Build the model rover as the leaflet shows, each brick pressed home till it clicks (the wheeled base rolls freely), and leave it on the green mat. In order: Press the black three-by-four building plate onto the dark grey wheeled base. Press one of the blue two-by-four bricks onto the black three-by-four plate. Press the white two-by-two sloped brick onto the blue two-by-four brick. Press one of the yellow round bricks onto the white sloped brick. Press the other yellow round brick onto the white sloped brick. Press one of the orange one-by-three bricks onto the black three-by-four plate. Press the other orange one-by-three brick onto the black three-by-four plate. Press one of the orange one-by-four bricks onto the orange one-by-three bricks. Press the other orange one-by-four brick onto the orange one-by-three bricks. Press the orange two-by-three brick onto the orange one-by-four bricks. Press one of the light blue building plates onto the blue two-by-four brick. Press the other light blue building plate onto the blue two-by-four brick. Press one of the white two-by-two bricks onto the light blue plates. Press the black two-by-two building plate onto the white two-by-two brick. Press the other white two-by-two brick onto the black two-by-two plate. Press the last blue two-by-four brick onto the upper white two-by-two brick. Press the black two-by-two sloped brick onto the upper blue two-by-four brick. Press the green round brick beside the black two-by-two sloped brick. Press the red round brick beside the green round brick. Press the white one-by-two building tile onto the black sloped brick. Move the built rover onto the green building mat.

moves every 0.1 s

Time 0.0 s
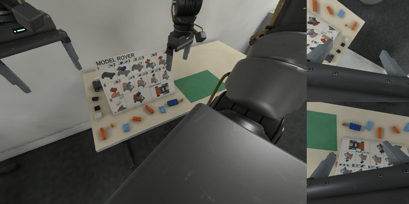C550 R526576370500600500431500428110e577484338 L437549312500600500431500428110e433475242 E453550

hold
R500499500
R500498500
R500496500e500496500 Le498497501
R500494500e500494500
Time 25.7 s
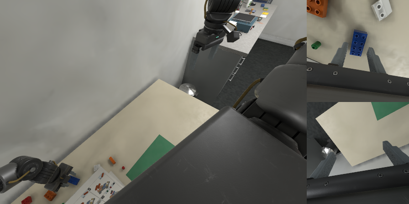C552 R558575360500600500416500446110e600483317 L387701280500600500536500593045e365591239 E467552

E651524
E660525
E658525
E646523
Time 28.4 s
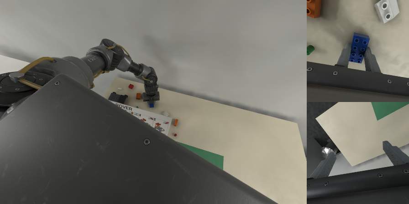C562 R641572236500600500415500553110e620480179 L496705356501600500600499508030e452591356 E532562

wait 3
L500494500
L497488500
L485482502500502500500
L470480504500504501500
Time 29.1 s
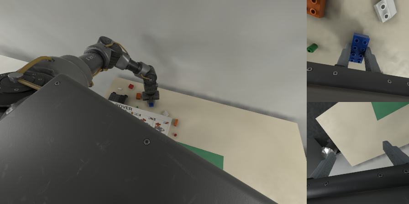C562 R641572236500600500415500553110e620480179 L494701356501600500600499508030e449589358 E532562

L456477506500507501500
L449477507499508500500
L443480508499508500500
L441485508499509500500
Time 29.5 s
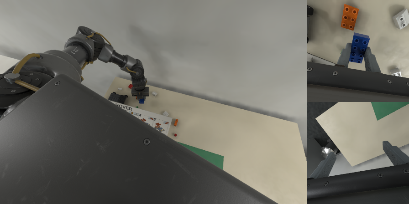C562 R641572236500600500415500553110e620480179 L476693359500600500600500498030e431580360 E532562

L439489507500509500500
L439491506500509500500e450480491
L440494507500509500500e455482489
L440498508500509500500e459485487
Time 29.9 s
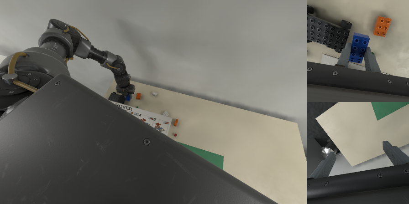C562 R641572236500600500415500553110e620480179 L452689362500600500599500486030e412572357 E532562

L443502508500508500500
L449504507500508500500
L460509505500506500500
L472512504500504500500
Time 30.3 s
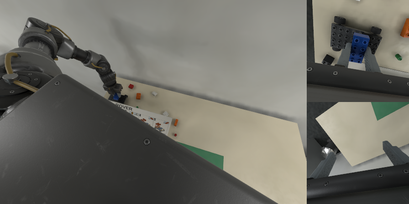C562 R641572236500600500415500553110e620480179 L433690365500600500597500475030e400569352 E532562

L485513502
L495509502
L500506500
hold
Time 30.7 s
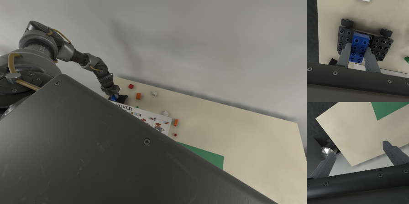C562 R641572236500600500415500553110e620480179 L429694365500600500597500474030e399572351 E532562

hold
hold
L499501500500501500500
L499502500
L498502500
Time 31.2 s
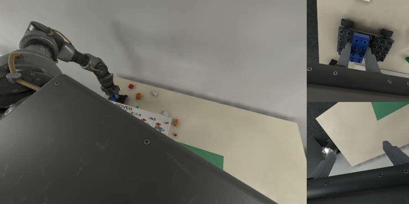C562 R641572236500600500415500553110e620480179 L429695365500600500596500473030e400572351 E532562

L499501500
hold
hold
L500502501
L499504501
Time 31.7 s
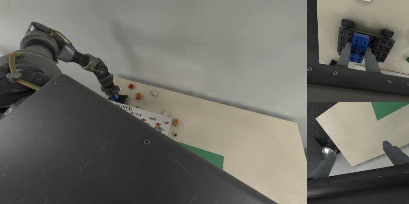C562 R641572236500600500415500553110e620480179 L428696366500600500596500473030e400572351 E532562

L500504501
L500502501
L500502502
hold
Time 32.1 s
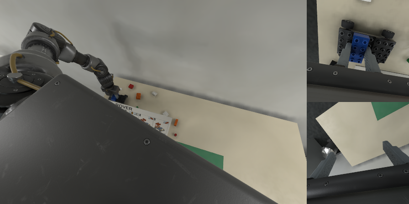C562 R641572236500600500415500553110e620480180 L428696366500600500596500473030e400573352 E532562

hold
L500503500
hold
hold
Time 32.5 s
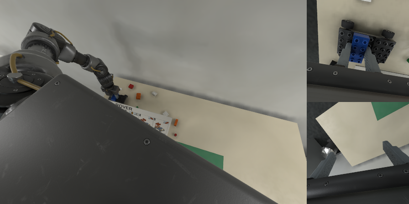C562 R641572236500600500415500553110e620480180 L428696366500600500596500473030e400573351 E532562

hold
hold
hold
L500501500
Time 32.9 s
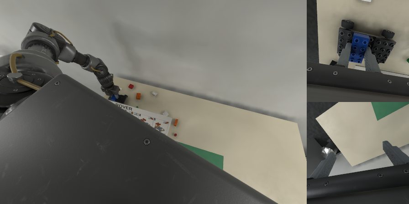C562 R641572236500600500415500553110e620480180 L428696366500600500596500473030e400573351 E532562

L500499500
L500498500
L500496500
hold
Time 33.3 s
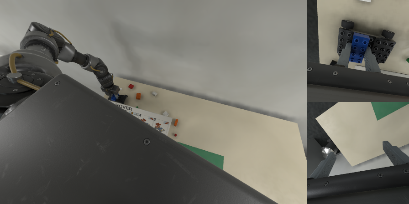C562 R641572235500600500415500553110e620480179 L428695366500600500596500473030e400572351 E532562

L500498499
hold
L499500499
hold
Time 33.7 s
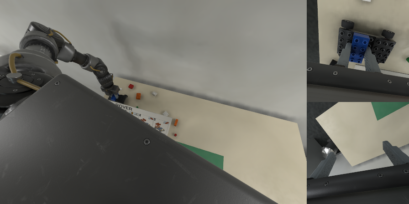C562 R641572236500600500415500553110e620480179 L428695365500600500596500473030e400572351 E532562

hold
hold
L501501499
L501502499
L501502499
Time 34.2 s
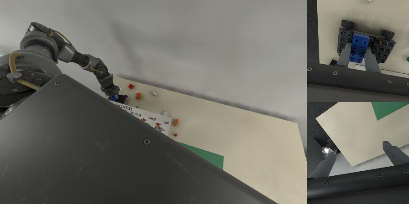C562 R641572236500600500415500553110e620480179 L428696365500600500596500473030e400572351 E532562

L500501499
L500501498
hold
L500501500
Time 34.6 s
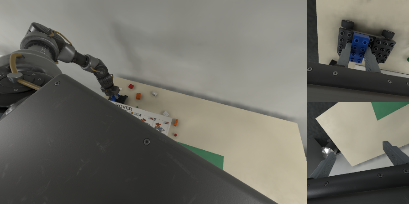C562 R641572236500600500415500553110e620480179 L428696365500600500596500473030e400573351 E532562

hold
hold
L500502501
hold
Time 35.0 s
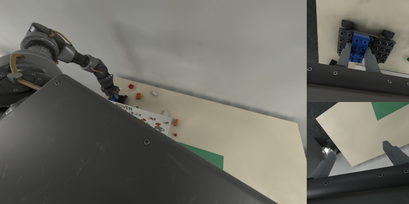C562 R641572236500600500415500553110e620480179 L428696365500600500596500473030e400573351 E532562

hold
L500501501
L500500501
L500499501
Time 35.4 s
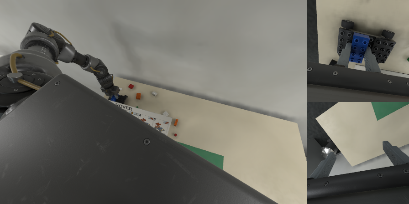C562 R641572236500600500415500553110e620480179 L428696365500600500596500473030e400573351 E532562

L501498501
L501497500
hold
hold
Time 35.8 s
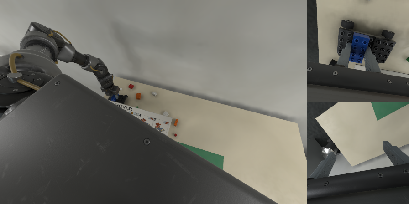C562 R641572236500600500415500553110e620480179 L428696365500600500596500473030e400572351 E532562

hold
hold
L500498500
L500497499
hold
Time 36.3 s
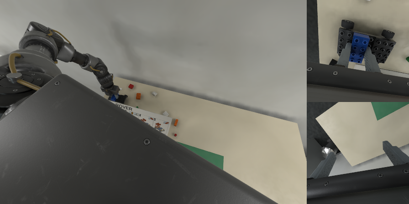C562 R641572236500600500415500553110e620480179 L428695365500600500596500473030e399572351 E532562

L500500498
hold
hold
hold
L500502500
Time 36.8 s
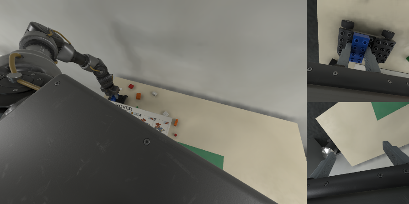C562 R641572236500600500415500553110e620480179 L428695365500600500596500473030e399572351 E532562

L500504500
L500506499
L500506500
L500507500
